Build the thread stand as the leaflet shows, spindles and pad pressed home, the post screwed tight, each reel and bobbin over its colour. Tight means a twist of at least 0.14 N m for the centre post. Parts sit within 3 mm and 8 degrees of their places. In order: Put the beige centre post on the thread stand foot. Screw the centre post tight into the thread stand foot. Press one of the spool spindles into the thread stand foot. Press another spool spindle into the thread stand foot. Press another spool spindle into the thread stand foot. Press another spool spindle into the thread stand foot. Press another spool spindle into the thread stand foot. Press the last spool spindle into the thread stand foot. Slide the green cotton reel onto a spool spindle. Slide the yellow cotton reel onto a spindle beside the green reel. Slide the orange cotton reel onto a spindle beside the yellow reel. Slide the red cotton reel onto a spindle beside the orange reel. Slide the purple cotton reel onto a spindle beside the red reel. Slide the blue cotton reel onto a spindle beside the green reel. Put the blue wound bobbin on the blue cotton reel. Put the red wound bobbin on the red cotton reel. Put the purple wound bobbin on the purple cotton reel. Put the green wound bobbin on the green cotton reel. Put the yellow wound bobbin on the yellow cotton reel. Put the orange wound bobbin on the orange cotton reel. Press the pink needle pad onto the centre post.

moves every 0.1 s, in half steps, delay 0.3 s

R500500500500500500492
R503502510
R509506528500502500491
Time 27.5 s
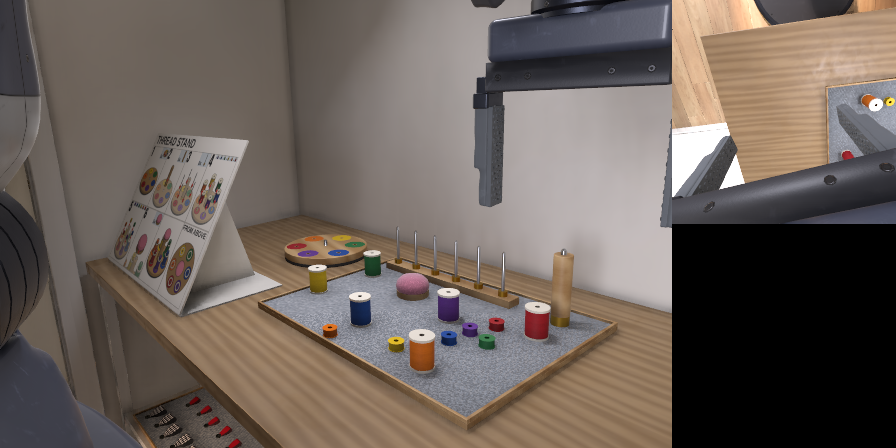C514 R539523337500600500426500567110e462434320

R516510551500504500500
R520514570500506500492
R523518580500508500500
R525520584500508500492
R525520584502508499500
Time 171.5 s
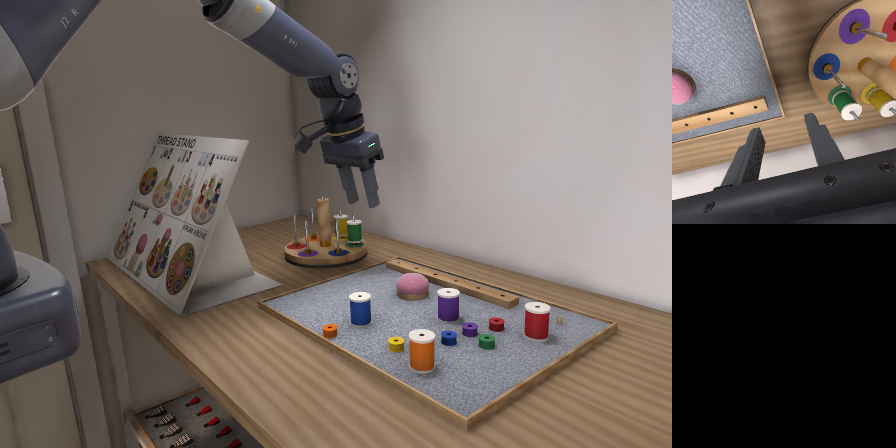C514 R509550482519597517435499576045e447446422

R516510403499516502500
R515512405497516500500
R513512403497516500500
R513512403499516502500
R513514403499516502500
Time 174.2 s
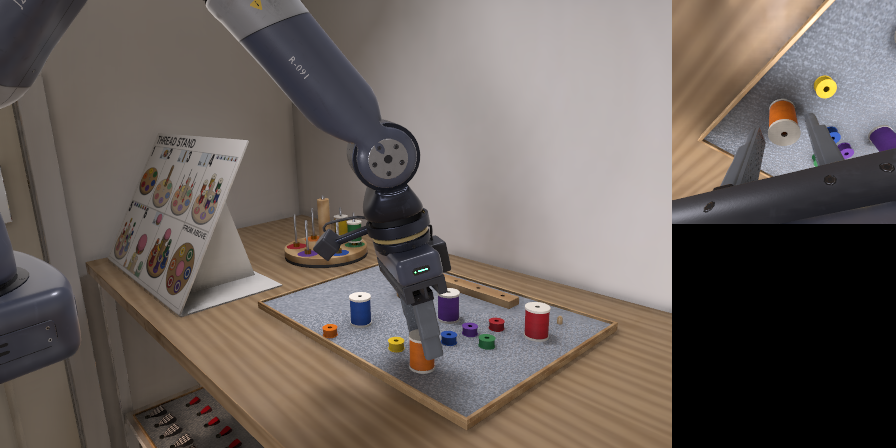C514 R522574389520598503483500599045e464446382

hold
R500498500500500500495
hold
R498498499500500500495
hold
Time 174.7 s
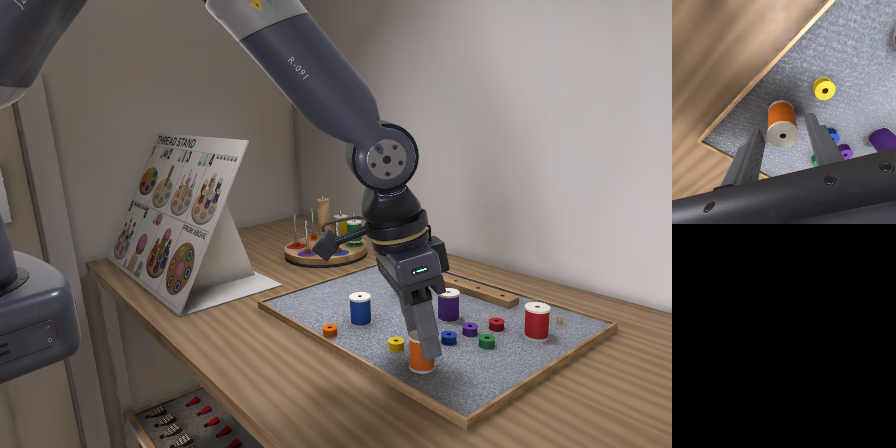C514 R522574389520598503483500599045e464446382

R498500499500500500495
hold
R498498499500500500495
hold
hold
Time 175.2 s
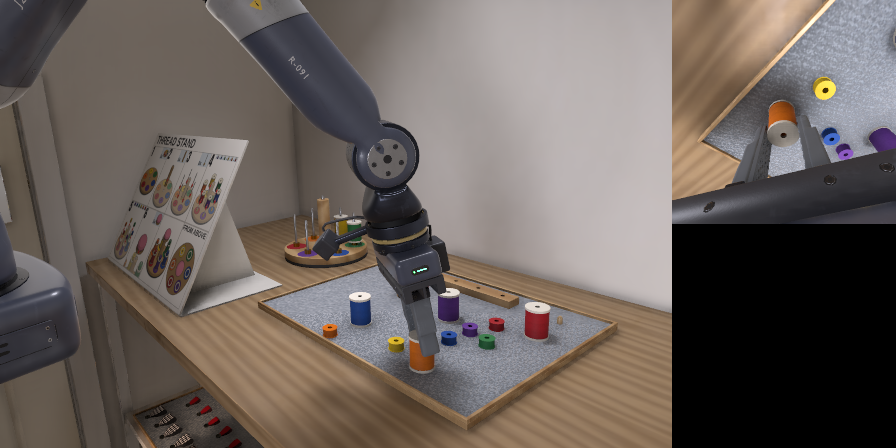C514 R522574389520598503483500599030e464446382

hold
R499500502500500500505
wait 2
R498498499
hold
R498494499
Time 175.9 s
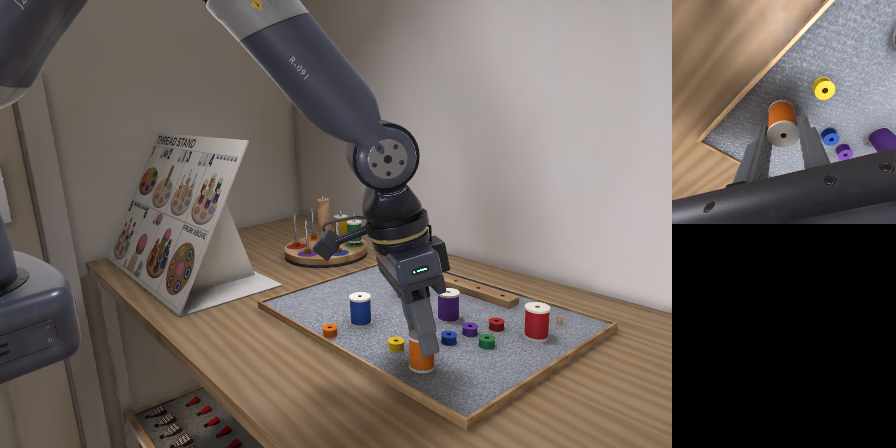C514 R522574389519598503483500599030e464446382

R498488499
R496480505501498498500
R494472515501494498500
R489466532500490500500
R485468548500486500500
R481468563500482500500
R476466574500478500500
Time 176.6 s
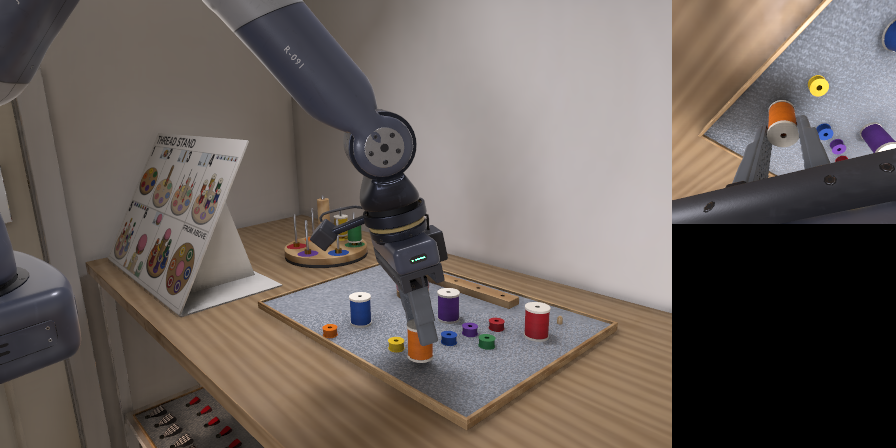C514 R521570390520598504481500598030e462443382

R474464580500476500500
R473464584500474500500
R475466586500474500500
R475468586502474501500
R476472584502474501500
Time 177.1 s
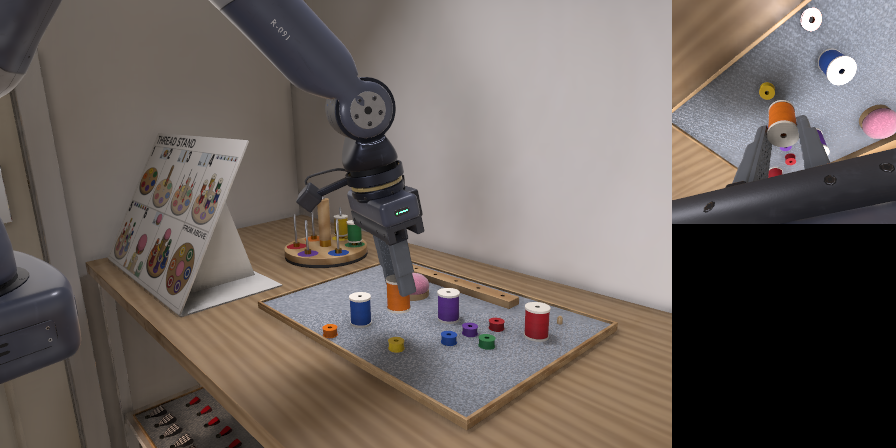C514 R517562406519598507466500594030e455437391

R476472584500474500500
R473472584500474500500
R472472586502474501500
R472474586502474501500
R472474586500474500500
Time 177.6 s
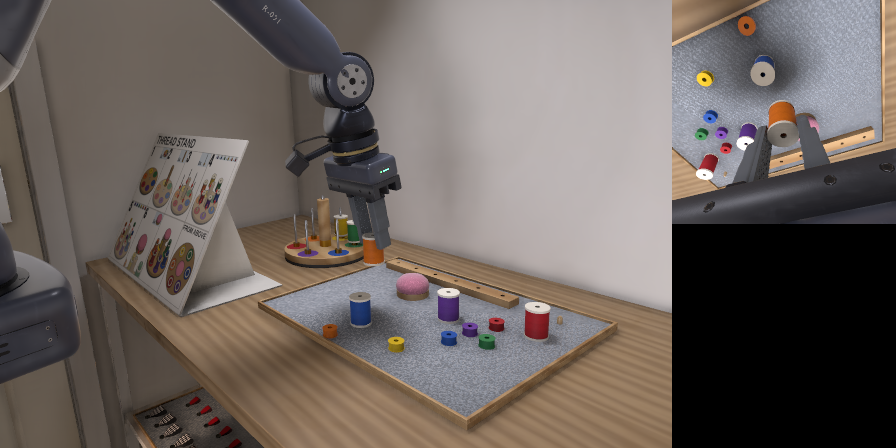C514 R511554429517598511444500583030e448434400

R472476586500474500500
R472476586502474501500
R474478587502474501500
R475480586501474498500
R473480584501474498500
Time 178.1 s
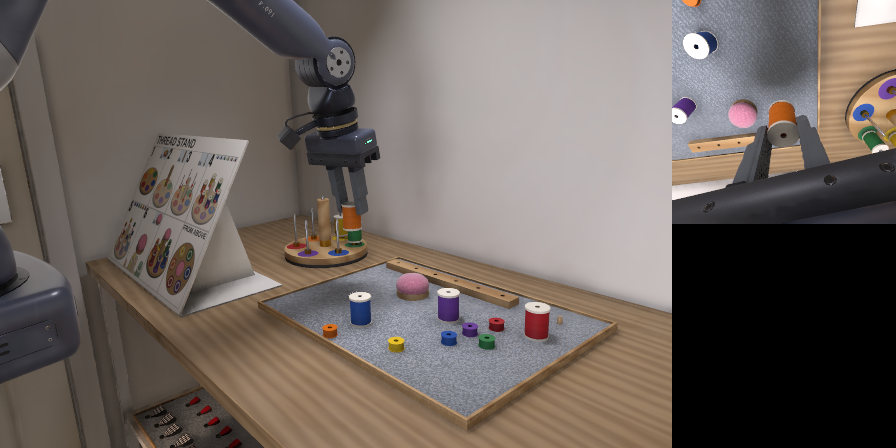C514 R503546455513598514424501565030e443434409

R472480586500472500500
R474482587502472501500
R474486587502474501500
R474488587500474500500
R472490586500474500500
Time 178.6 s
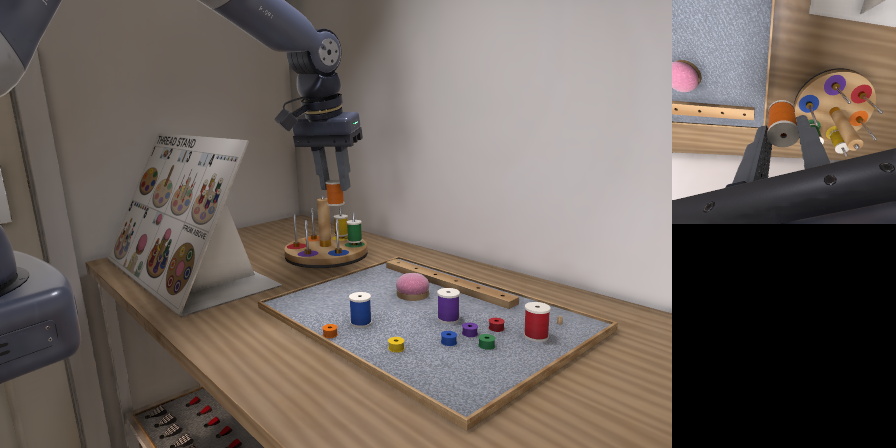C514 R496541479509598517410501544030e440438419

R472494586503472500500
R473500584503472500500
R473508582500474500500
R474516577500476500500
R478526568503480500500
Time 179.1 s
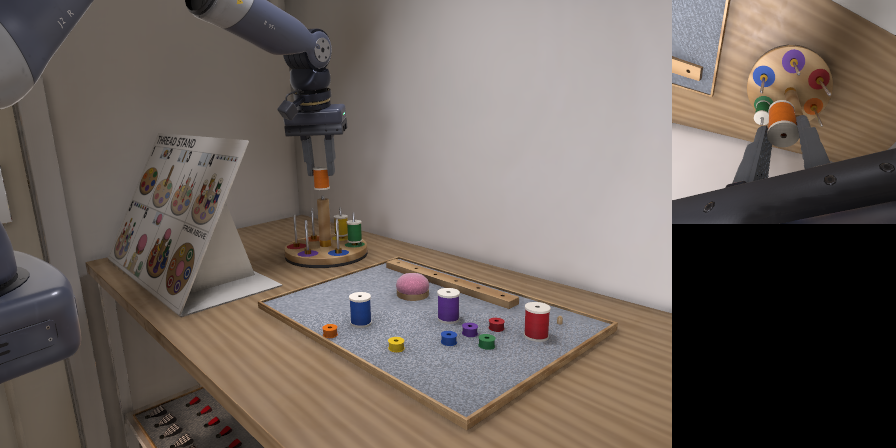C514 R489539503504598519402500520030e438447431

R484534550503484500500
R488538533500488500500
R493538520500494500500
R497534508
R500524500
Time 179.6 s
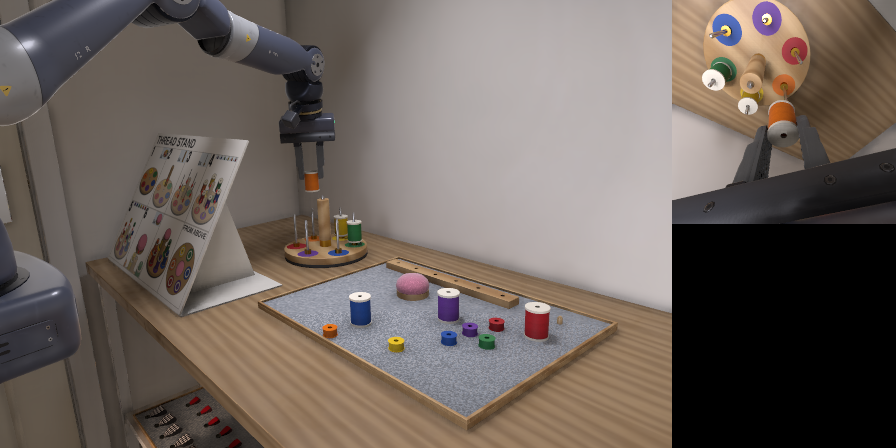C514 R483544523500598520400500500030e438463443

R500516497
hold
hold
hold
hold
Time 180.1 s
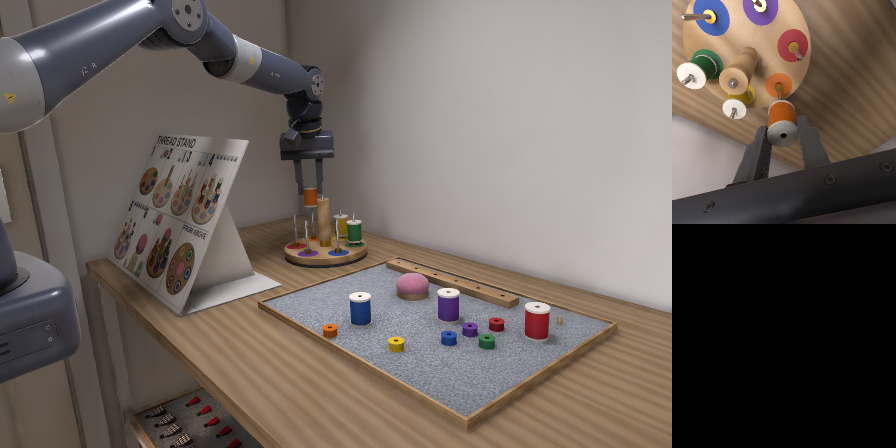C514 R482553526500598520400500497030e439469446

R502498497
hold
R501498496
hold
hold
hold
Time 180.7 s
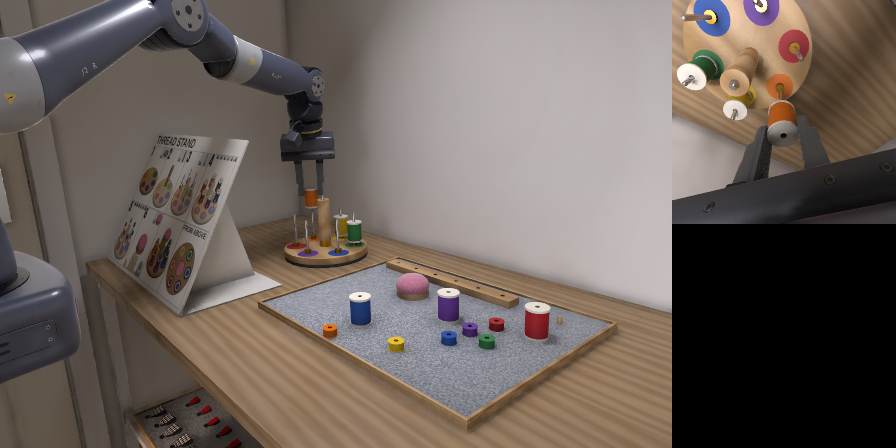C514 R482553526500598520400500497030e439469446

hold
R501502498
R501504498
R501506498
R500506497
R500510497
R500516497
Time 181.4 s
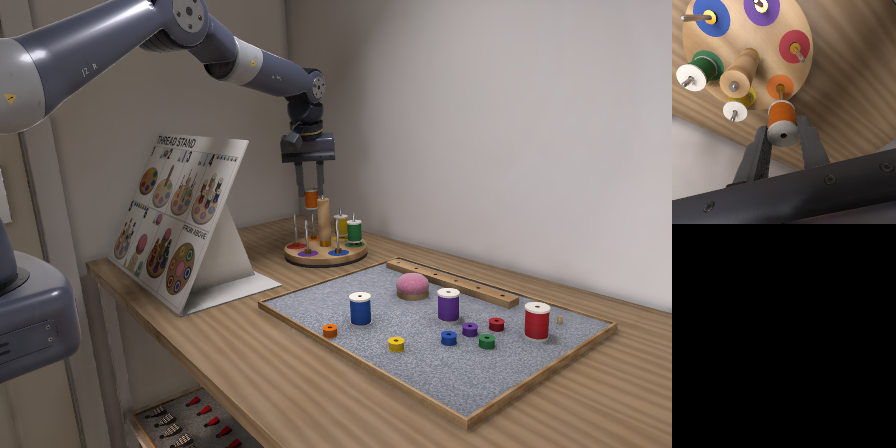C514 R483554526500598520400500497030e439470446

R500522500
R500528500
R500530497
R500530497
R500530497
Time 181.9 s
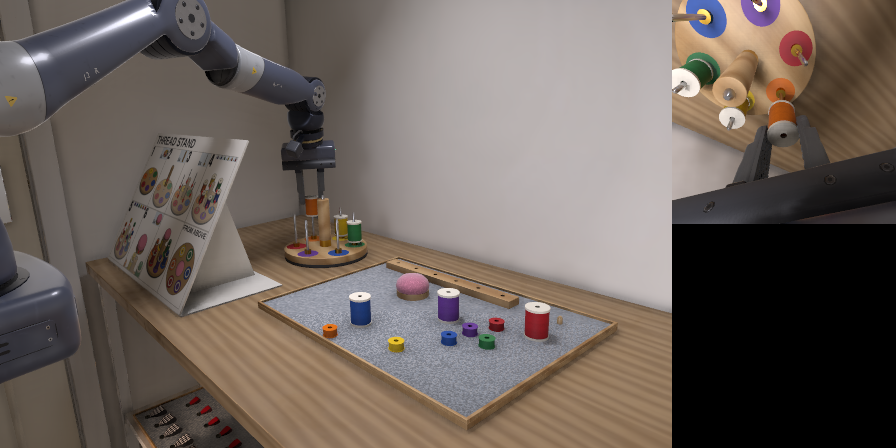C514 R483558526500598520400500497030e440472447

R500526497
R500520497
R500516497
R500512497
R500506497
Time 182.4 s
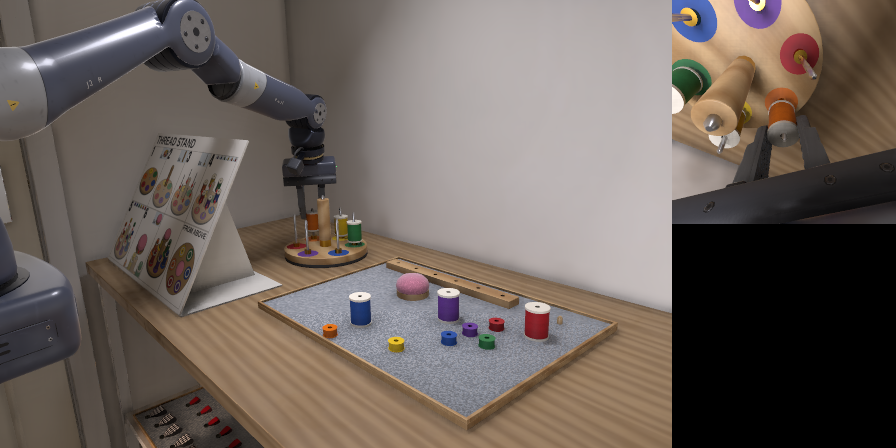C514 R483566526500598520400500497030e440476448

hold
hold
R501498498500498500515
R501498498500498500512
R500498497
hold
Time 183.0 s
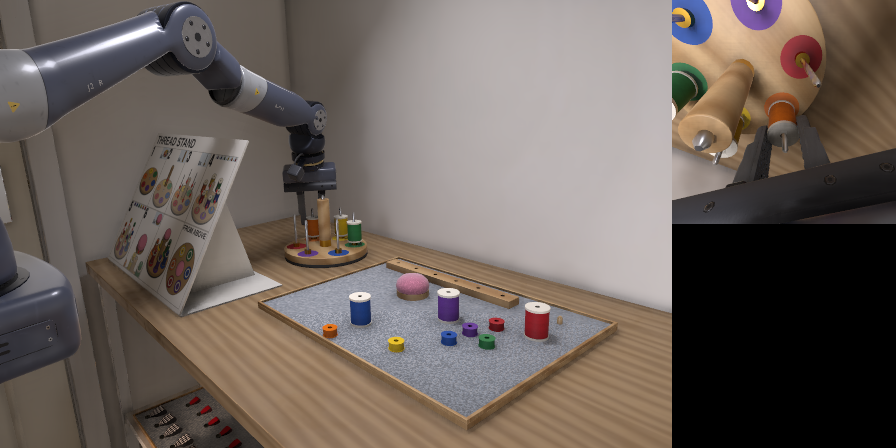C514 R482569526500598520400500497030e441478448

hold
hold
R500486497
R500472497
R501458498
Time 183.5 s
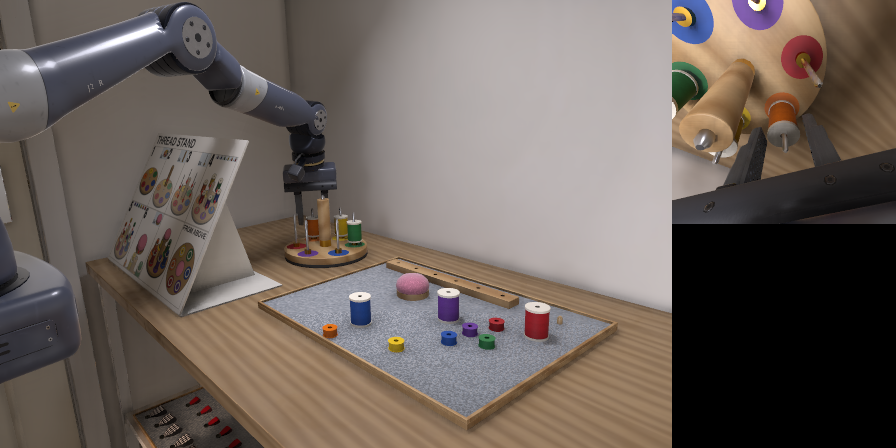C514 R483569526499598520400500496042e441478448

R504448495500502500500
R510438483500506500500
R519432467500510500500
R533442447499516502500
R543454430499520502500
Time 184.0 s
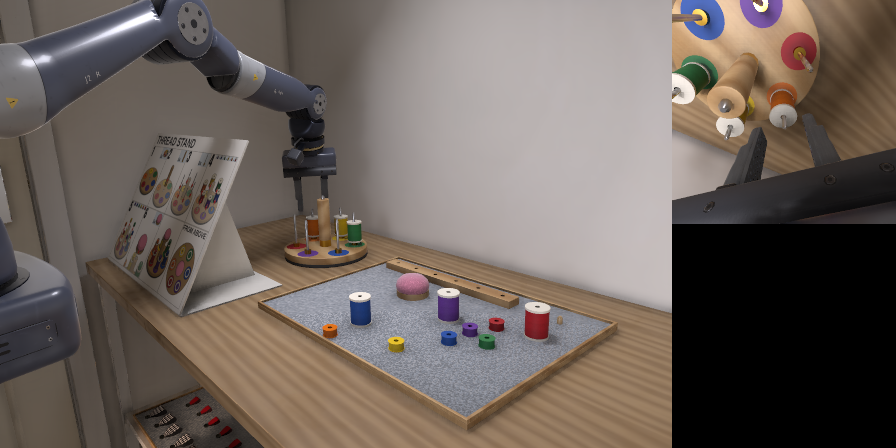C514 R483561525500598520400500497042e440474447

R549470422499522502500
R552478419497524500505
R553488417496524502500
R553494420498524503500
R554498418499526502500
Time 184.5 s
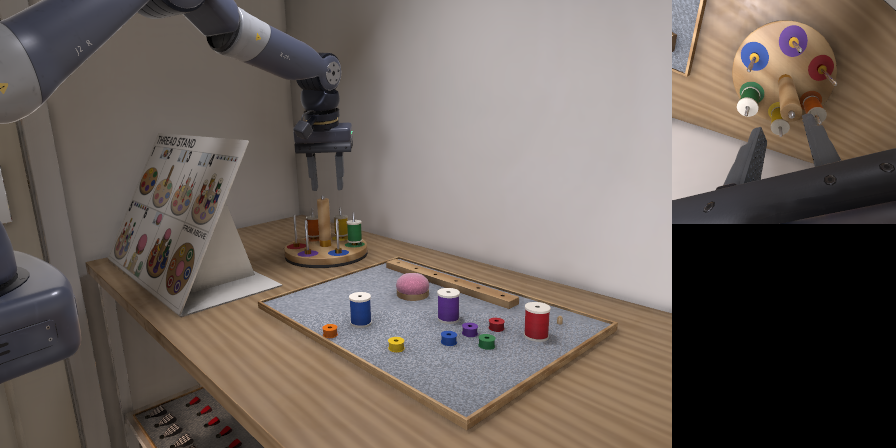C514 R493548509502598519401499514042e443459438

R552500419497526500500
R553502417497524500500
R553506417496524502500
R556508417496526502500
R553508420497524500500
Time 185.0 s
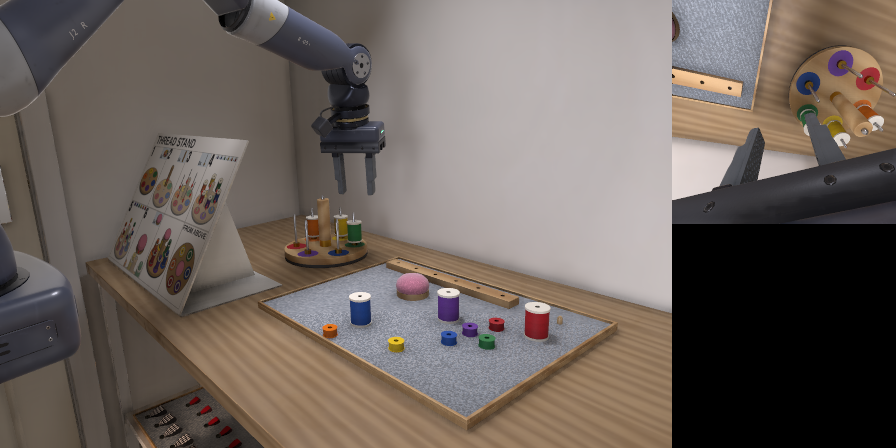C514 R506547489504599516406498535047e449452427

R552510419499524502500
R552512419499524502500
R553514420497524500500
R554514418497524500500
R552516419497524500500
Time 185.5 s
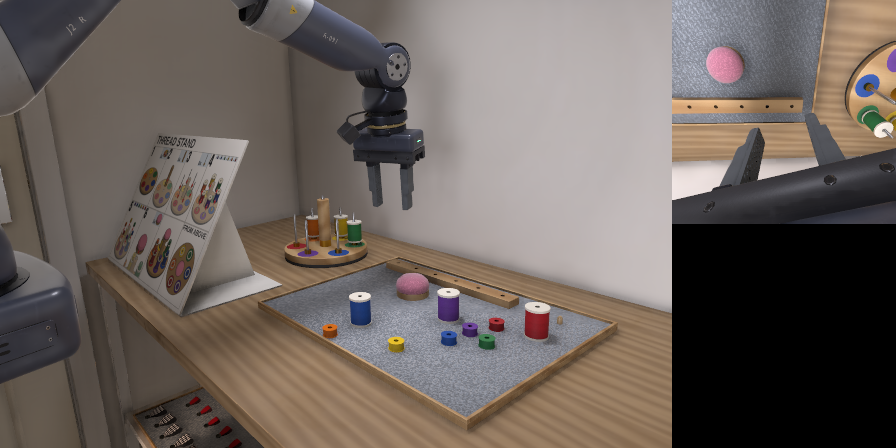C514 R522550465506599513418497558047e456451417

R552518419497524500500
R550518420497526500500
R550520420497526500500
R549520419499524502500
R550520420499524502500
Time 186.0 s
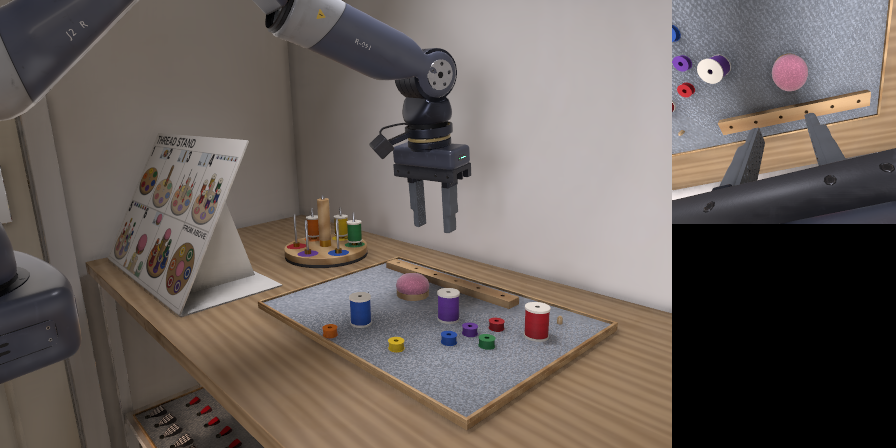C514 R537554444507599509433498575047e464455408

R550520420497524500500
R549524422496524502500
R547524425497522500500
R543524430497520500500
R537524438497518500500
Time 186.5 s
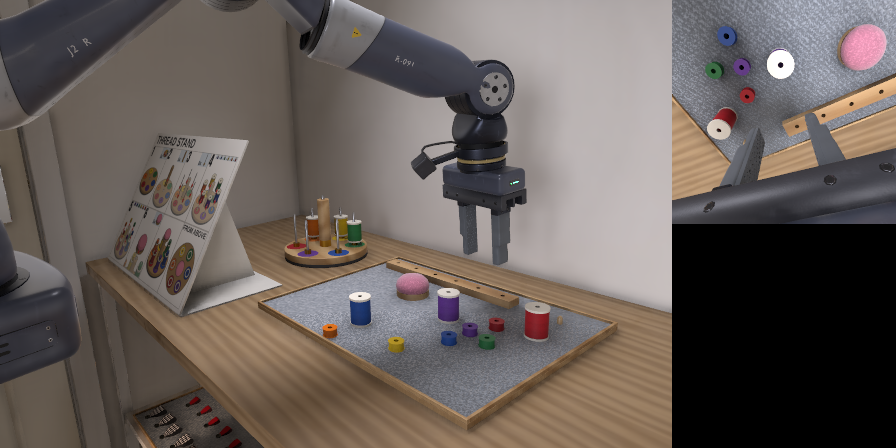C514 R550560422507600505452499588047e472464399

R529526450498516499500
R518530469500510500500
R509532484500504500500
R502530494
R500522497
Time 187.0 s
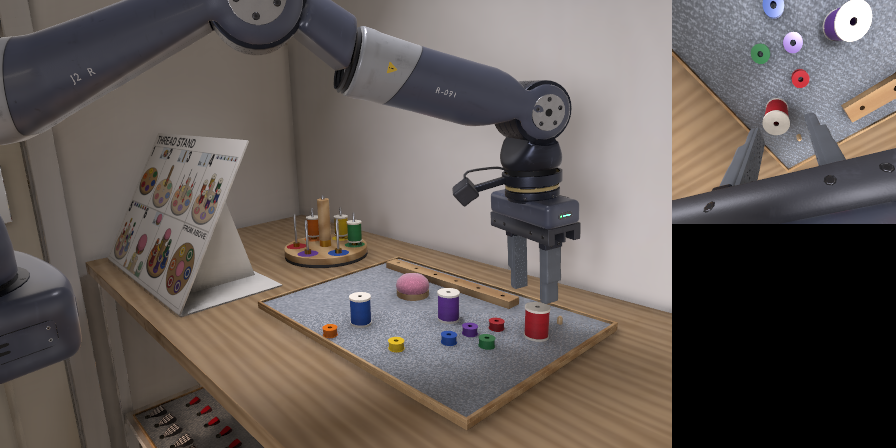C514 R561568406507600502468500595047e479476391

R498512499
hold
hold
hold
hold
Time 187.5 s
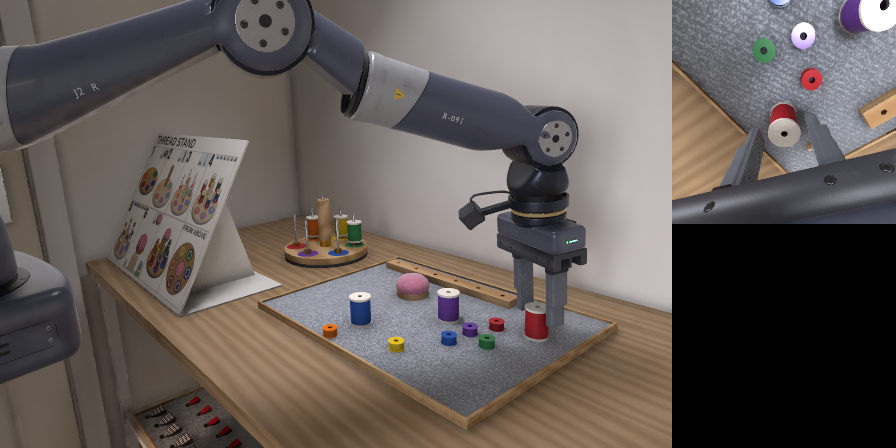C514 R562574405507600502469500595047e481483390

R497498500
R494498501
hold
R497498500
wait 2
R497498500500500500495
hold
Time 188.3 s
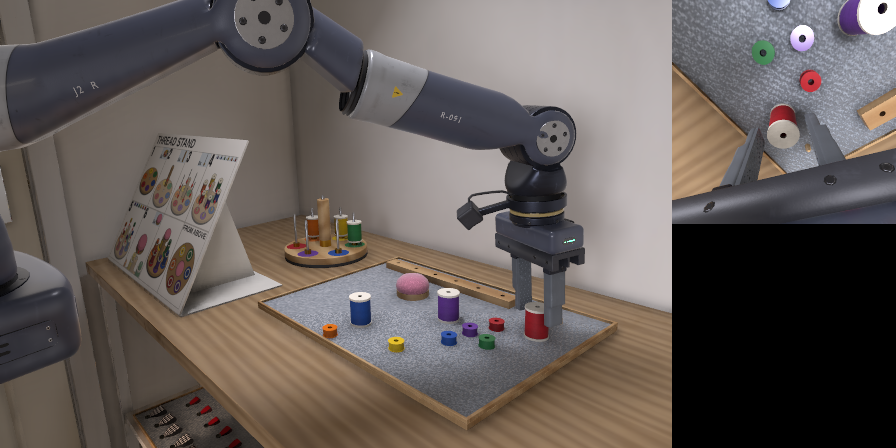C514 R561574405507600502469500595047e481482390

hold
R498498499500500500495
hold
R498498499500500500495
hold
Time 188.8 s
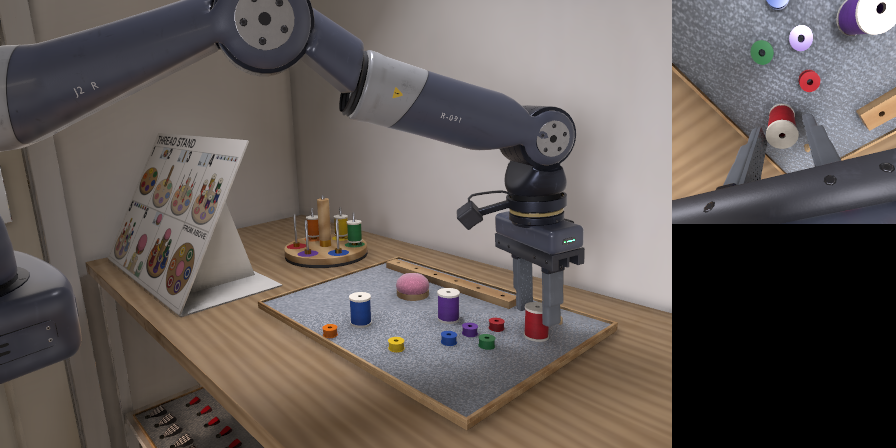C514 R561574405507600502469500595042e481482390

R498498499501500498495
hold
R498498499500500500495
hold
hold
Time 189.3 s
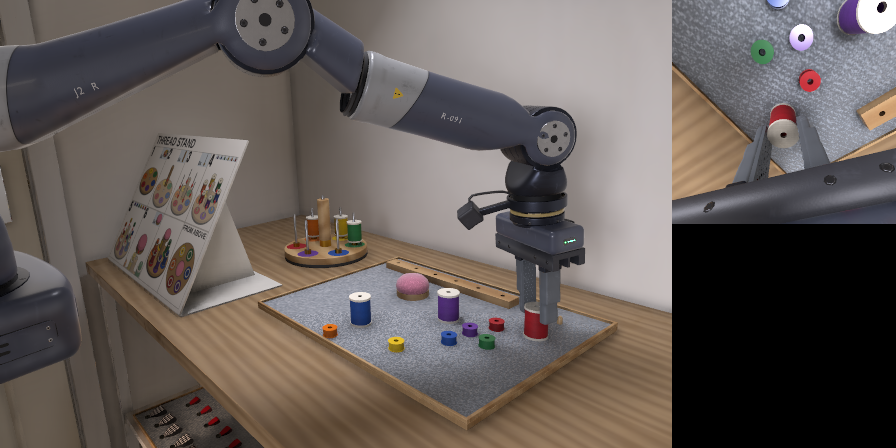C514 R561574405506600502469500595029e481482390

hold
hold
R496490499
R496482499
R493472507
R485468517
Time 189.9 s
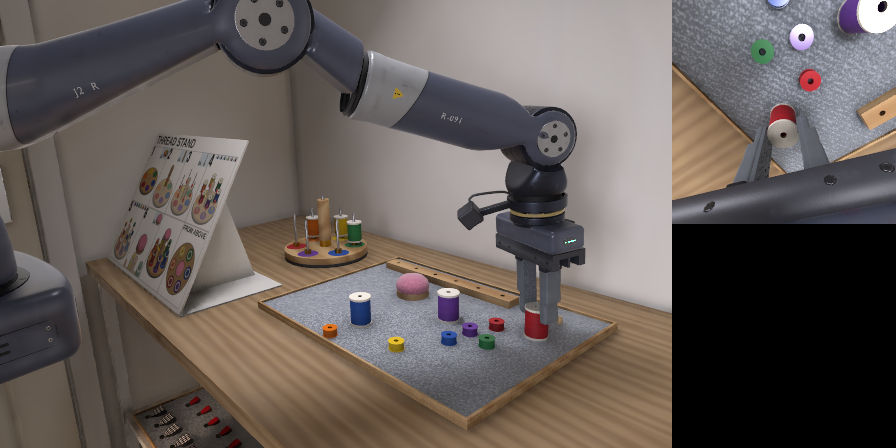C514 R561574405507600502469500595029e481482390

R472466532
R460468545500498500500
R450470558
R446472564500498500500
R442474566500498500500
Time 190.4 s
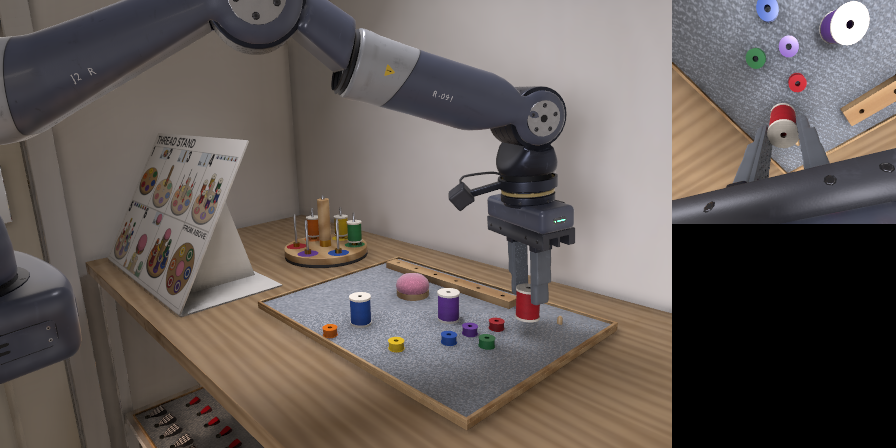C514 R558568409507600502469500595029e478475392

R441474568500496500500
R439476570
R441480568
R439482567502498501500
R439482570502496501500
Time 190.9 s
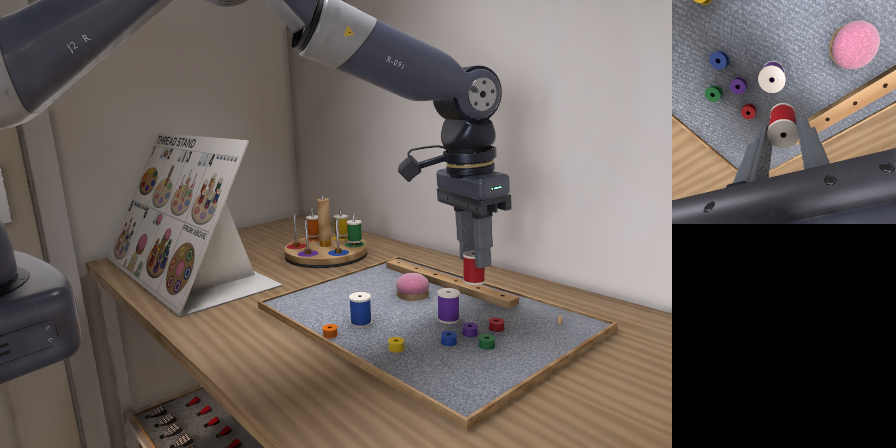C514 R544561426507600502466500594029e470461401

R439482570500496500500
R439484570
R441484568500498500500
R442484569502496501500
R441486568
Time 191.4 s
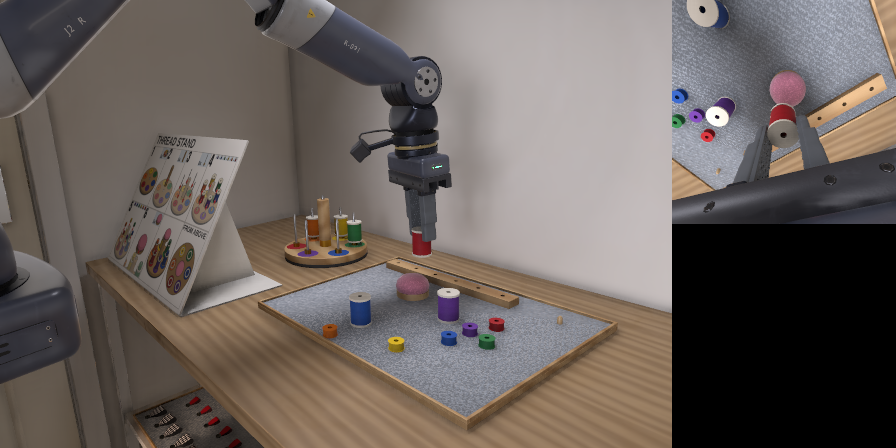C514 R530557443507600503464500593029e461453410

R441486568500498500500
R441486568500498500500
R441486568500496500500
R439486570
R439486570502498501500
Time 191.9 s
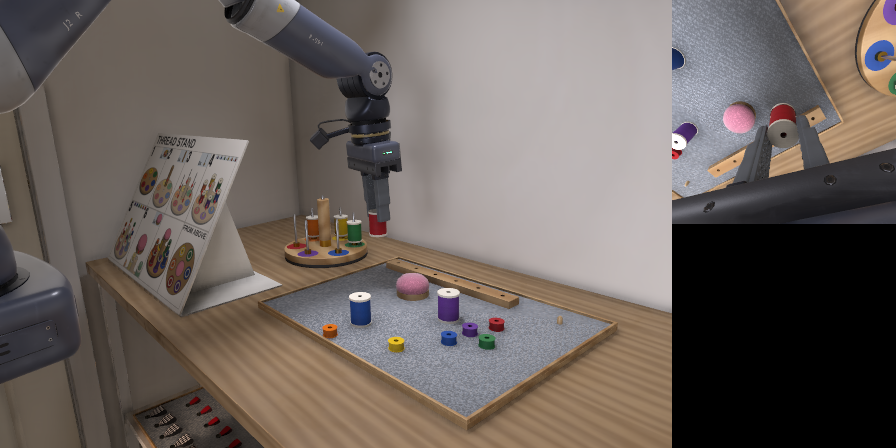C514 R513553465507600502462500593029e452449419

R442490569502498501500
R443490568
R442492566500496500500
R442492566
R443496565
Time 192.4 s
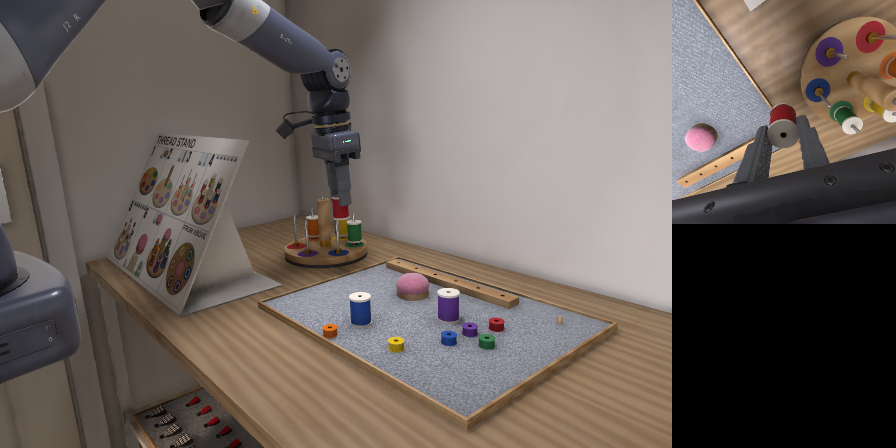C514 R497549484507600503460500592029e443449428

R448498561502498501500
R453500555502496501500
R459502547
R466508537500498500500
R474512528
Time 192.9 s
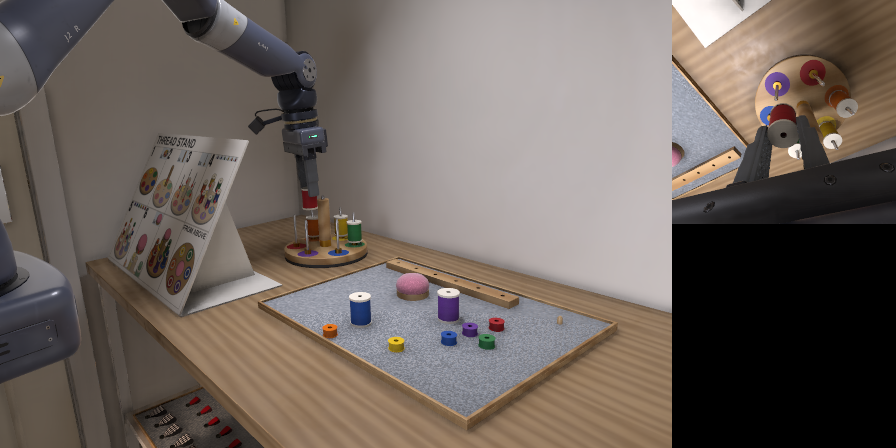C514 R482548502506600503458500591029e436452438

R487516515
R496516505
R501510498
hold
hold
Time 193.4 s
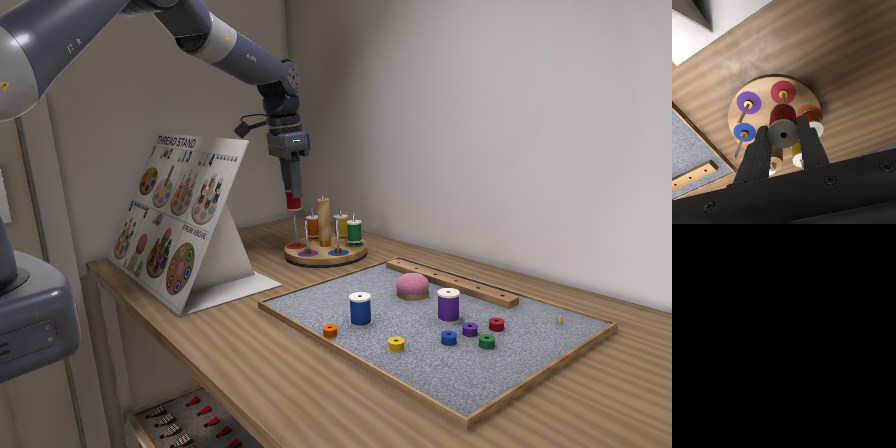C514 R474551512506600503456500590029e432457443

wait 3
R501498496
R504498495
hold
R500498497
hold
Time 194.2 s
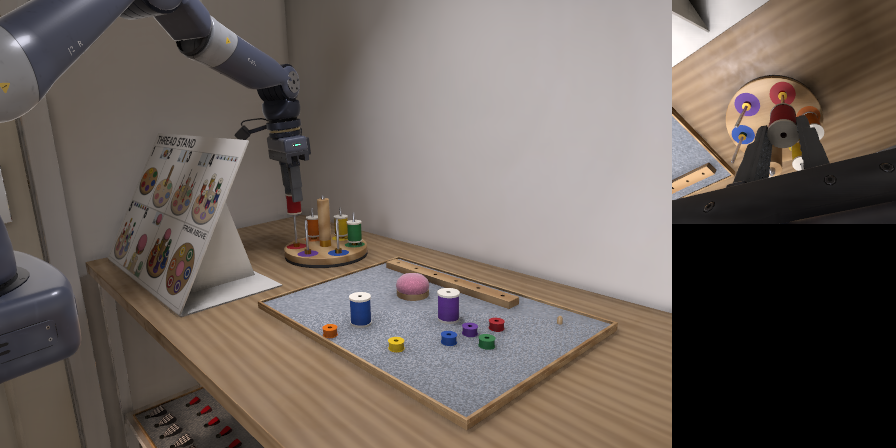C514 R474553512506600503456500590029e433458444

hold
R498500499
R496500499
hold
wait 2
R501500498
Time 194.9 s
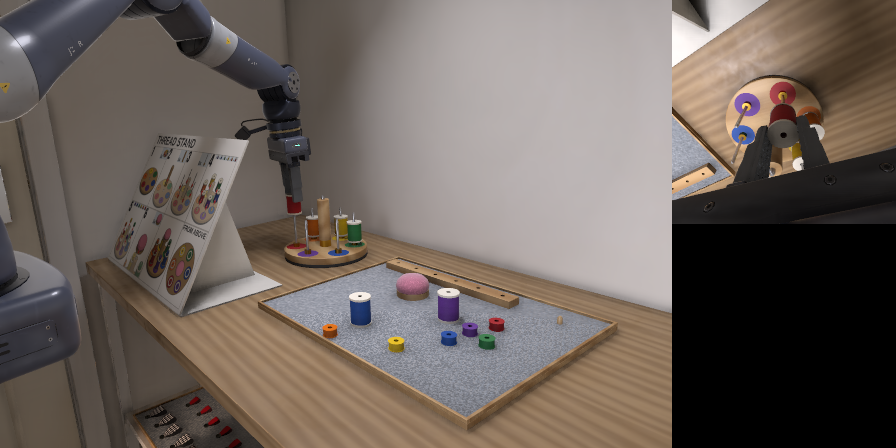C514 R474553512506600503456500590029e433458444

R501502498
R501504498
R500504497
R500506497
R500508497
R500514497
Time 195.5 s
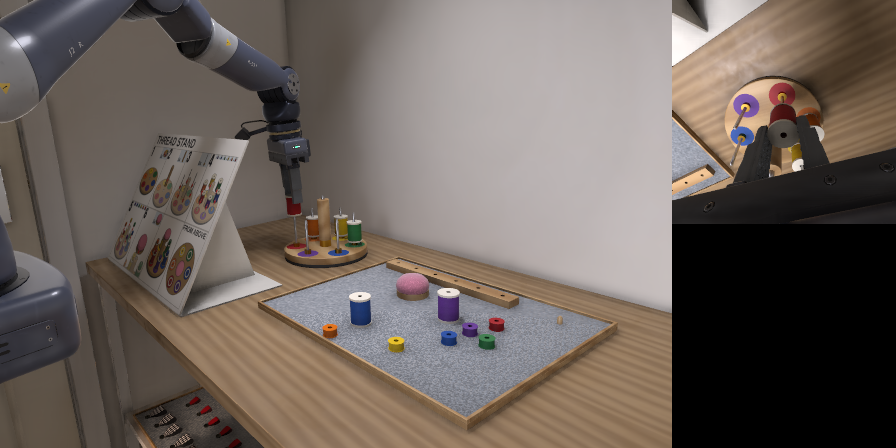C514 R474554512506600503456500590029e433459444

R500520497
R501526498
R501530498
R501532498
R498530499
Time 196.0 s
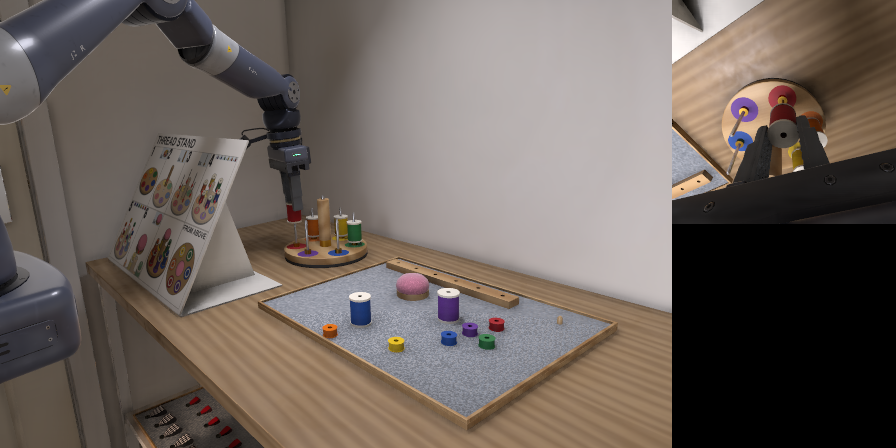C514 R474558512506600503456500590029e433460445

R500526497
R500520497
R500516497
R500512497
R500506497
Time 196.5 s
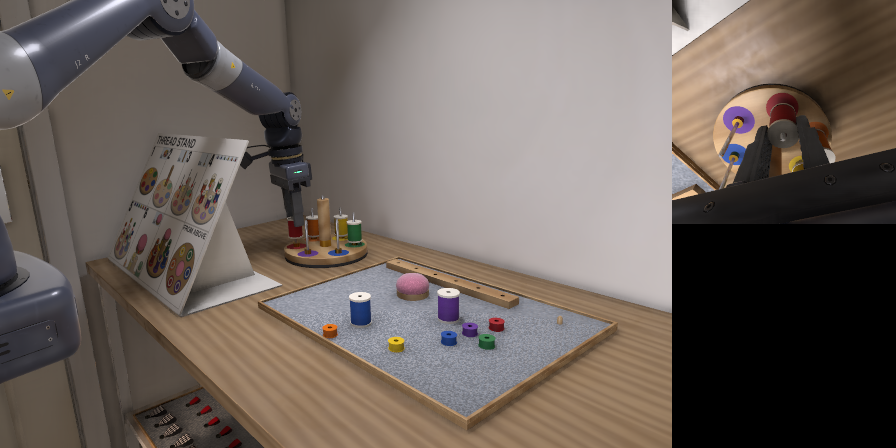C514 R474567512506600503456500590029e434465447

hold
hold
R500498497500500500515
R500498497500500500512
hold
hold
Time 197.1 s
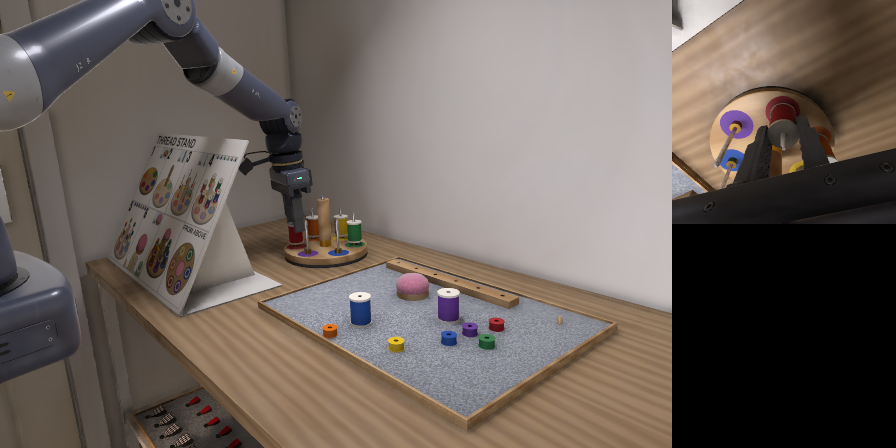C514 R474569512506600503456500590029e435467447

hold
hold
R501486498
R501474498
R501460498
R503454492
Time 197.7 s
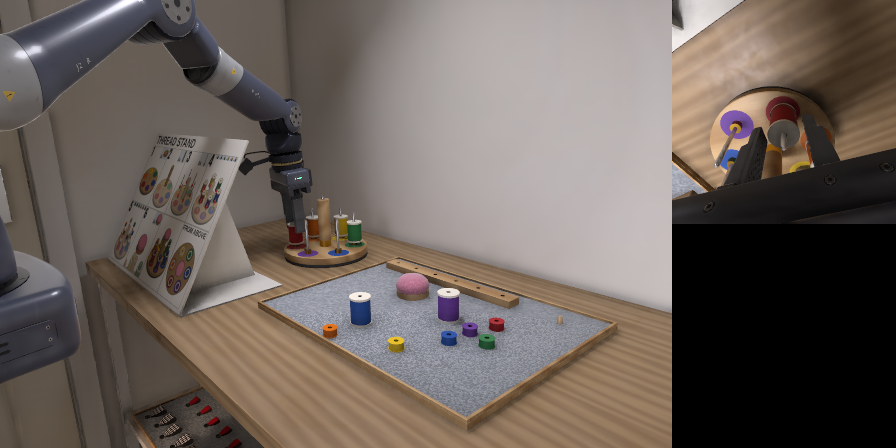C514 R474569512506600503456500590041e435467447

R516454475500498500500
R530462452
R543472435499496502500
R548482426499496502505
R551490423499496502500
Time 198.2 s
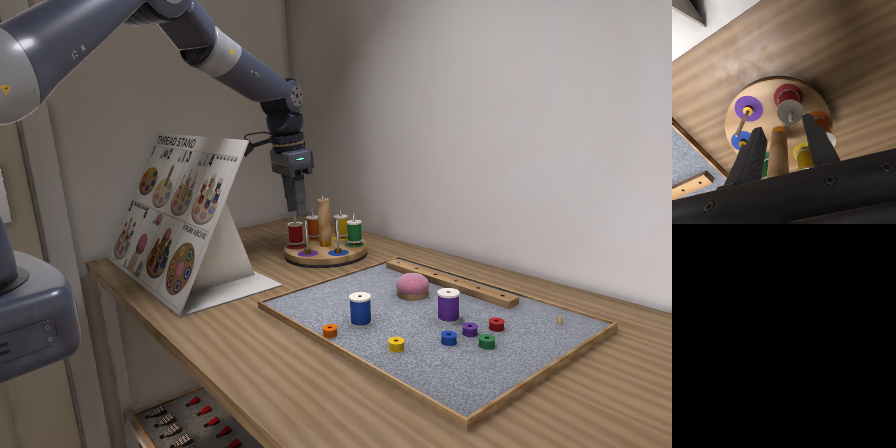C514 R477558509507600503456500590041e434460444

R549496422499496502500
R548500421499496502500
R549502422499496502500
R551502423499496502500
R552504424499496502500
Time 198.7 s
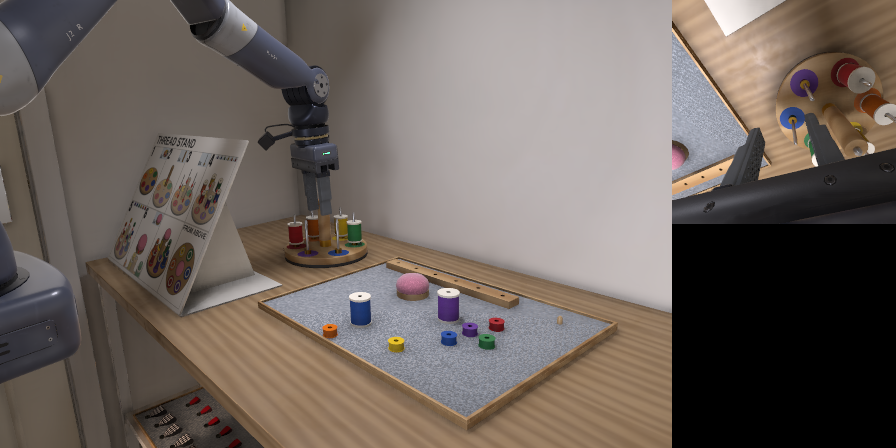C514 R489555489505600502452500588046e441452434

R551506423500496500500
R551506423500496500500
R549506426499496502500
R548508426497496500500
R548510424497496500500
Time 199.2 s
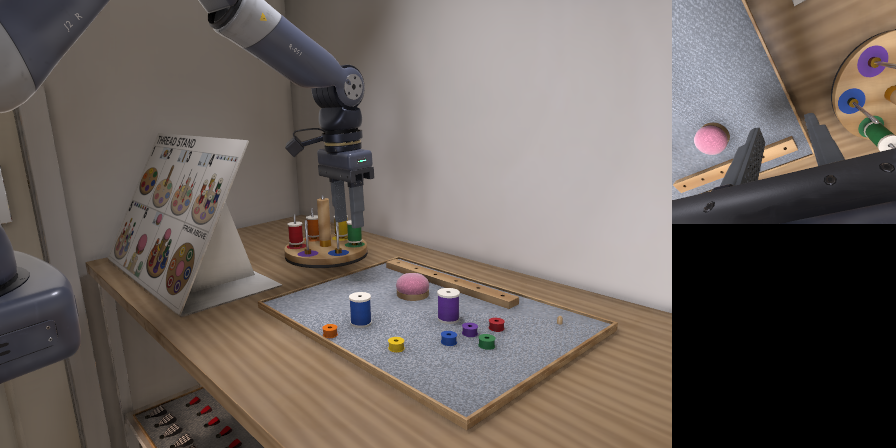C514 R503557469503600502449500586046e448449423

R548510424499496502500
R549512426
R548512426500496500500
R548516426499496502500
R550516428499496502500
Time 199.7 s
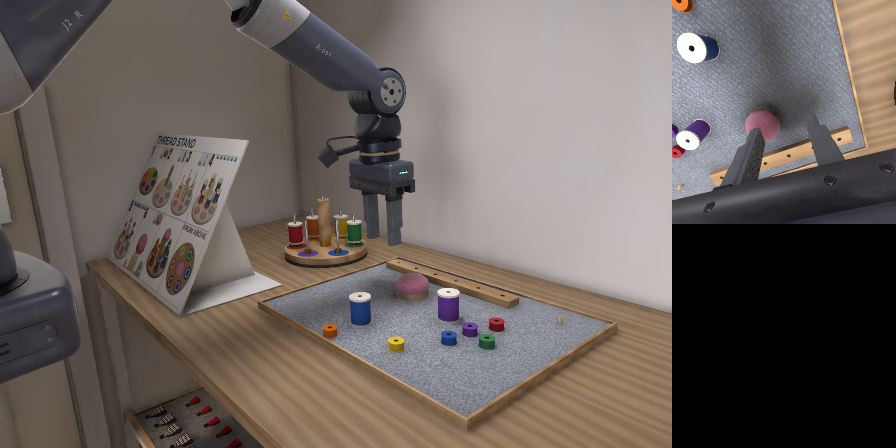C514 R515559450502600501446500584046e457450414

R548518431
R543518435498496499500
R535518441
R531520451500498500500
R521526468499498502500
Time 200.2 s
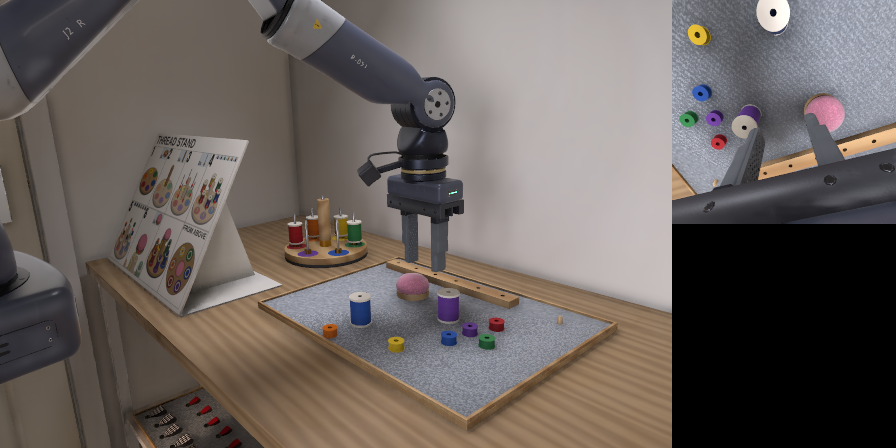C514 R529564431501600501443499582046e465455404

R509532484
R500530497
R498522499
R498512499
hold
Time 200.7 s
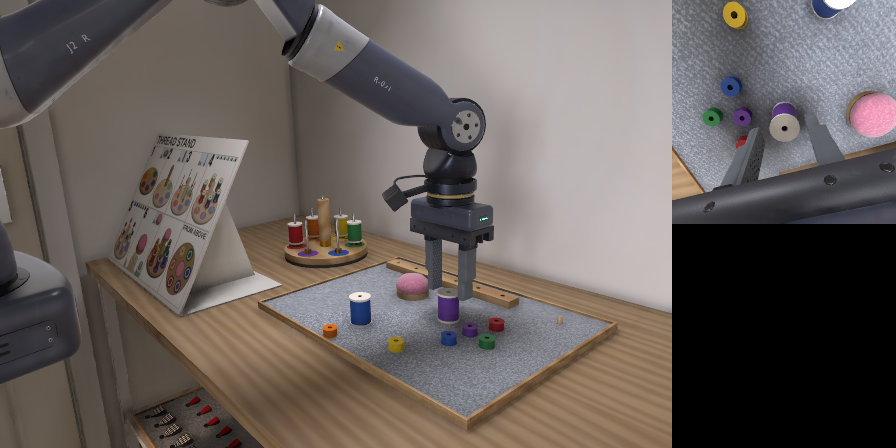C514 R536571421500600500441500581046e471462400

hold
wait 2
R497498500
R496498502
hold
hold
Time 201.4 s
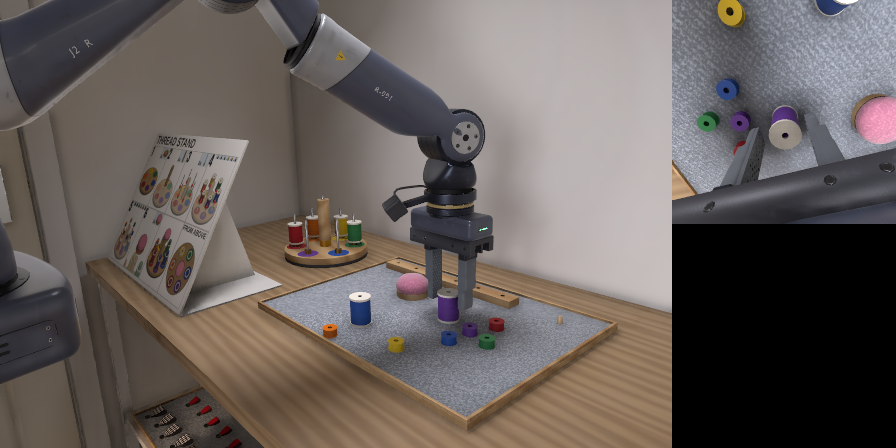C514 R536574420500600500441500581046e472464400

hold
R498498499501500498495
hold
R498498499500500500495
hold
R498498499500500500495
